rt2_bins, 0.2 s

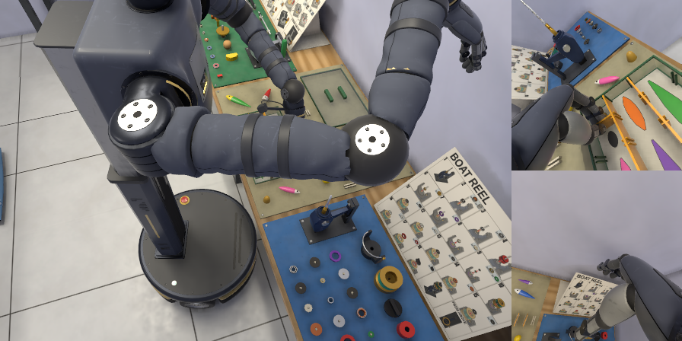R 592 -9 1304, 0 0 -100, 100 0 0, 96, tips 15 -12 123, 21 106 124, 4 106 125, -13 107 122, -28 104 102. L 369 90 803, 1 -2 -100, -28 96 -2, 0, tips 15 -40 125, 24 -54 125, 6 -53 125, -10 -43 55, -22 -42 51. Base. Camera 225 -563 1764, 2 53 -85, 100 1 3

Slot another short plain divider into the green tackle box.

0 128 128 128 128 128 128 0 128 128 128 128 128 128 128 128 128 128 128 128 128 128 128 128 128 128 128 128 128 248 128 132 129 128 125 128 128 125 128 128 128 128 128 128 128 128 128 128
